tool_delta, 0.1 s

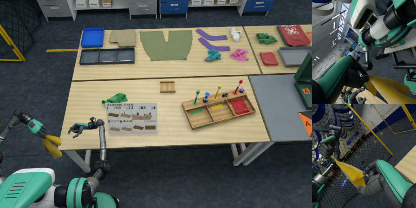R -617 1467 660, -58 10 -81, -81 1 59, 22, tips 15 21 124, 15 73 125, 6 44 75, -10 40 66, -21 39 59. L -744 1348 589, 40 90 -17, -64 41 65, 0, tips 16 -38 124, 17 -50 125, 7 -45 63, -10 -43 56, -22 -42 51. Base. Camera 1725, 0 84 53, 100 0 0

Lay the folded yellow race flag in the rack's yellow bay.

R509513517509501498500t500500500i500500500m500500500r500500500l500500500 L510496497503504511500t504462480i507534478m500501501r499500500l501501501
